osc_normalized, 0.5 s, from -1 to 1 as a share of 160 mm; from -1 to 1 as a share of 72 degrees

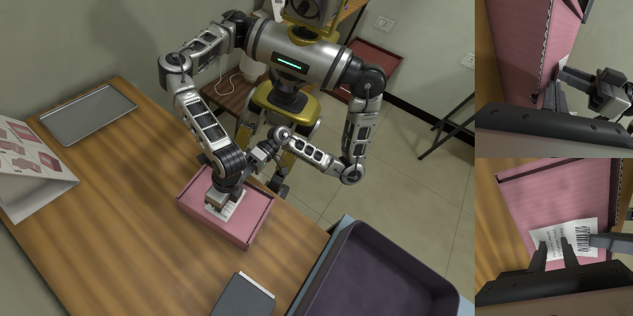R 499 18 872, 3 0 -100, -100 3 -3, 28. L 425 21 872, 91 -21 -35, 35 -1 94, 0. Base. Camera 753 133 1500, -54 -20 -82, -49 87 11

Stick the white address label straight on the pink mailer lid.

[0.000, 0.000, 0.000, 0.000, 0.000, 0.000, 0.50, 0.005, 0.001, -0.022, 0.000, 0.007, -0.001, 1.00, 0.000, 0.000, 0.000]
